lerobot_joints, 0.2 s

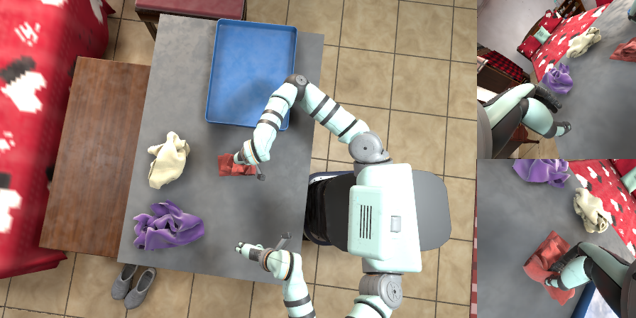R joints 91 69 -43 110 133 -132 114, 536 -207 879, -41 4 -91, 91 -10 -41, 2, tips 12 27 105, 18 41 105, 6 44 106. L joints 138 67 -87 115 111 -88 99, 550 80 962, 0 -1 -100, -99 16 0, 28, tips 13 -19 104, 18 -59 105, 4 -59 105. Torso joints 78. Base. Camera 578 -80 2034, 0 -12 -99, -100 4 0
{"right_j1.pos": 91.2, "right_j2.pos": 69.2, "right_j3.pos": -42.5, "right_j4.pos": 110.0, "right_j5.pos": 133.0, "right_j6.pos": -132.0, "right_j7.pos": 113.5, "right_grip.pos": 3, "right_thumb_x.pos": 11.5, "right_thumb_y.pos": 27.4, "right_thumb_z.pos": 105.5, "right_index_x.pos": 17.7, "right_index_y.pos": 40.6, "right_index_z.pos": 105.0, "right_middle_x.pos": 6.5, "right_middle_y.pos": 43.8, "right_middle_z.pos": 105.5, "left_j1.pos": 138.3, "left_j2.pos": 66.6, "left_j3.pos": -87.0, "left_j4.pos": 115.5, "left_j5.pos": 111.1, "left_j6.pos": -88.0, "left_j7.pos": 98.7, "left_grip.pos": 35, "left_thumb_x.pos": 12.6, "left_thumb_y.pos": -18.9, "left_thumb_z.pos": 104.3, "left_index_x.pos": 17.6, "left_index_y.pos": -59.4, "left_index_z.pos": 105.0, "left_middle_x.pos": 3.8, "left_middle_y.pos": -59.3, "left_middle_z.pos": 105.1, "t1.pos": 78.0, "forward.pos": 0.0, "left.pos": 0.0, "turn_left.pos": 0.0}

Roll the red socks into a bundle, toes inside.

{"right_j1.pos": 93.6, "right_j2.pos": 67.0, "right_j3.pos": -44.7, "right_j4.pos": 103.1, "right_j5.pos": 136.9, "right_j6.pos": -134.1, "right_j7.pos": 110.2, "right_grip.pos": 0, "right_thumb_x.pos": 16.4, "right_thumb_y.pos": 58.8, "right_thumb_z.pos": 91.0, "right_index_x.pos": 15.4, "right_index_y.pos": 23.1, "right_index_z.pos": 96.0, "right_middle_x.pos": 4.6, "right_middle_y.pos": 34.3, "right_middle_z.pos": 100.7, "left_j1.pos": 138.3, "left_j2.pos": 66.6, "left_j3.pos": -87.0, "left_j4.pos": 115.5, "left_j5.pos": 111.0, "left_j6.pos": -88.0, "left_j7.pos": 98.7, "left_grip.pos": 34, "left_thumb_x.pos": 12.7, "left_thumb_y.pos": -18.9, "left_thumb_z.pos": 104.0, "left_index_x.pos": 17.6, "left_index_y.pos": -59.3, "left_index_z.pos": 105.0, "left_middle_x.pos": 3.9, "left_middle_y.pos": -59.7, "left_middle_z.pos": 104.5, "t1.pos": 78.0, "forward.pos": 0.0, "left.pos": 0.0, "turn_left.pos": 0.0}
